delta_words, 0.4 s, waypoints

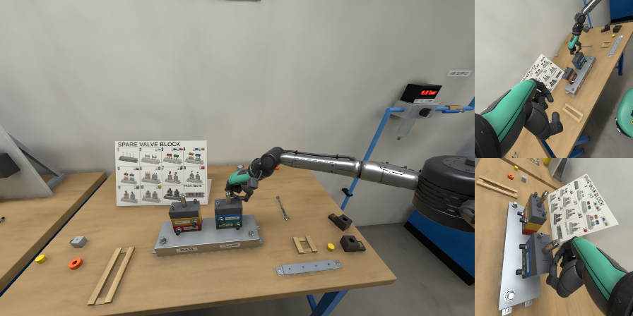R 6 440 436, 1 100 0, -88 1 47, 0, tips 18 36 105, 19 57 107, 6 43 71, -10 40 63, -21 39 57. L -354 154 116, 0 100 0, -40 0 -91, 12, tips 17 -28 106, 17 -67 108, 6 -44 74, -10 -40 66, -21 -39 59. Base. Camera 601, 0 52 85, 100 -1 0

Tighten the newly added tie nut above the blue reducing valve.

R right 1 down 1 near 3 cw 36t501512493i503487492m500500495r500500495l500500496 L right 0 open 1t500500500i500500500m500500501r500500500l500500500 B500500500
